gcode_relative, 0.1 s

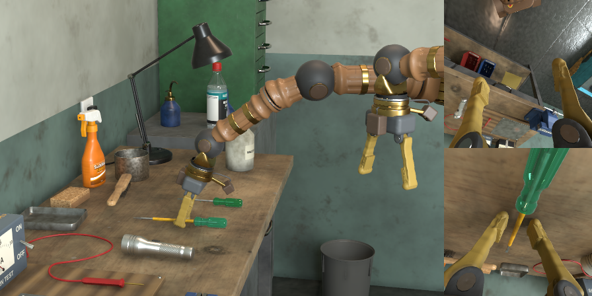R 550 -620 18, 23 -24 -94, 71 71 0, 32. L 426 -59 257, 0 0 -100, 0 100 0, 100. Camera 1391 859 661, -52 -81 -26, -84 54 0

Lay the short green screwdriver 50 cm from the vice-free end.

T1 G91 G1 X0.0 Y0.0 Z4.0
